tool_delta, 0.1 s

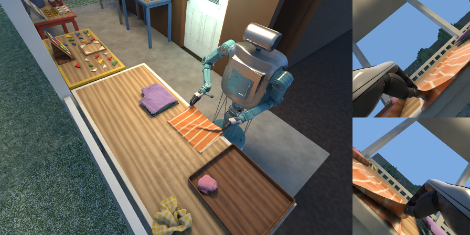R 177 1114 1065, -50 69 -52, -48 -73 -49, 0, tips 14 37 125, 17 49 125, 4 47 126. L 403 1115 820, -63 70 -35, 61 72 34, 0, tips 13 -38 126, 19 -50 125, 4 -48 126. Base. Camera 1970, 3 77 64, 100 -4 0

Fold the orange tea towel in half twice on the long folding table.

R500504497501500500500t504523491i502485494m501493496 L499499500t503475490i501513494m501508495 B500500500
